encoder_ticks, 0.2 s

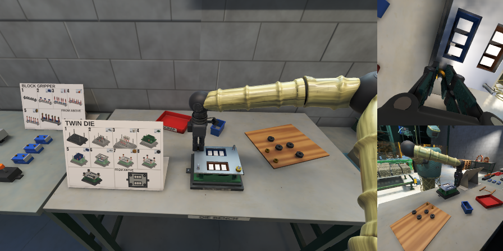R joints 108 34 69 111 -80 -75 -15, 675 -53 118, 0 0 -100, -100 4 0, 17. Torso joints 638. Base. Camera 137 -2 659, 79 -1 -62, -1 -100 0
3272,2436,2831,3309,1139,1195,1878,17,638,0,0,2048

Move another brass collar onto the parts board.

3288,2439,2839,3307,1157,1182,1873,11,639,0,0,2048
